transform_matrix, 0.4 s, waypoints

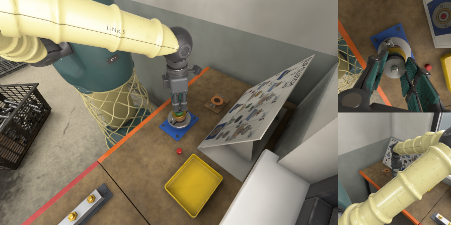R 601 23 142, 1 0 -100, 78 -62 0, 36. Base. Camera 874 -261 588, -47 40 -79, 71 70 -7
matrix: 0.625 0.781 0.005 0.601 0.781 -0.625 0.000 0.023 0.004 0.004 -1.000 0.142; gripper: 0.036
base: 0.000 0.000 0.000

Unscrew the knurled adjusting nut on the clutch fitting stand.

matrix: 0.625 0.781 0.004 0.601 0.781 -0.625 0.001 0.023 0.004 0.003 -1.000 0.142; gripper: 0.057
